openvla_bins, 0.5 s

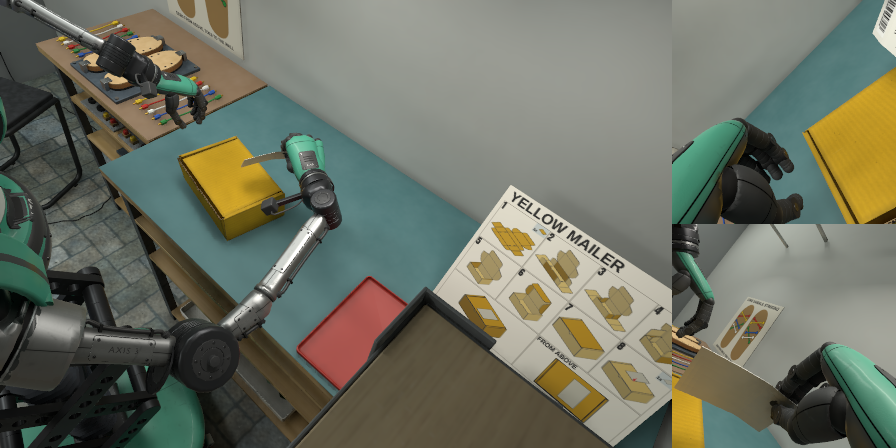R -107 -157 967, -33 -16 93, -11 -97 -21, 0, tips 15 42 123, 22 53 125, 4 52 125, -12 47 122, -28 49 109. L -349 -247 1044, -5 61 79, -81 44 -39, 23, tips 15 -28 124, 21 -65 125, 4 -66 125, -12 -66 121, -28 -68 109. Base. Camera 826, 10 -64 -76

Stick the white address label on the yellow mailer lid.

75 125 139 170 89 101 0 128 125 130 128 129 129 128 129 128 128 128 128 128 128 128 134 137 126 128 128 128 60 128 128 128 128 128 128 128 128 128 128 128 128 128 128 128 128 128 128
